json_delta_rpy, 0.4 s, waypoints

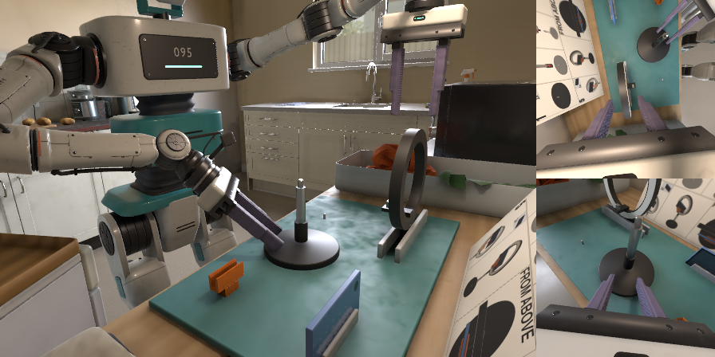R 459 -29 863, 50 50 -70, 71 -71 0, 50. L 625 186 1099, 0 -1 -100, -99 -15 0, 56. Base. Camera 874 -452 1161, -68 67 -29, 71 70 -4

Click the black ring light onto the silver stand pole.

{"right": {"position": {"x": -0.2, "y": -0.5, "z": -4.9}, "rotation": {"roll": -0.2, "pitch": 0.6, "yaw": -0.1}}, "left": {"position": {"x": 2.8, "y": 0.1, "z": -63.6}, "rotation": {"roll": 0.3, "pitch": -0.3, "yaw": 0.0}}}
